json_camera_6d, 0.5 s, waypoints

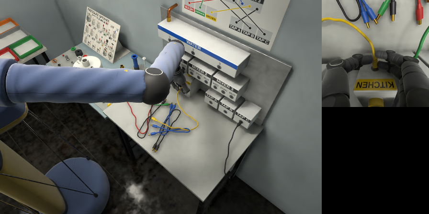R 122 -110 1424, 21 49 85, -63 -59 50, 5, tips 0 -17 159, 15 7 160, -15 15 161. Base. Camera 1961, -6 -60 -80
{"arm": {"position": [0.122, -0.110, 1.424], "rotation": [-0.745, 0.643, -0.180, -0.632, -0.592, 0.500], "gripper": 0.005, "thumb": [0.000, -0.017, 0.159], "index": [0.015, 0.007, 0.160], "middle": [-0.015, 0.015, 0.161]}, "base": [0.000, 0.000, 0.000]}

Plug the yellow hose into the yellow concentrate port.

{"arm": {"position": [0.124, -0.112, 1.425], "rotation": [-0.744, 0.643, -0.179, -0.632, -0.592, 0.500], "gripper": 0.000, "thumb": [0.000, -0.010, 0.156], "index": [0.015, 0.002, 0.157], "middle": [-0.015, 0.008, 0.158]}, "base": [0.000, 0.000, 0.000]}
